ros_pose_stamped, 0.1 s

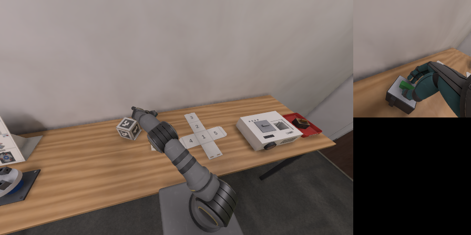R 654 180 67, 38 18 -91, 43 -90 0, 25, tips 13 21 104, 20 59 105, 5 59 105. Base. Camera 19 141 695, 68 -16 -72, -23 -97 0
pose: {position: {x: 0.6542, y: 0.1800, z: 0.0674}, orientation: {x: -0.953, y: -0.214, z: -0.209, w: 0.046}}
gripper: {position: 0.0253}
thumb: {thumb_x: 0.0131, thumb_y: 0.0212, thumb_z: 0.1042}
index: {index_x: 0.0201, index_y: 0.0591, index_z: 0.1051}
middle: {middle_x: 0.0050, middle_y: 0.0591, middle_z: 0.1049}
base: {forward: 0.0000, left: 0.0000, turn_left: 0.000}

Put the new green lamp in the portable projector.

pose: {position: {x: 0.6558, y: 0.1809, z: 0.0637}, orientation: {x: -0.953, y: -0.214, z: -0.211, w: 0.047}}
gripper: {position: 0.0189}
thumb: {thumb_x: 0.0131, thumb_y: 0.0242, thumb_z: 0.1042}
index: {index_x: 0.0201, index_y: 0.0551, index_z: 0.1051}
middle: {middle_x: 0.0050, middle_y: 0.0551, middle_z: 0.1049}
base: {forward: 0.0001, left: 0.0001, turn_left: 0.000}
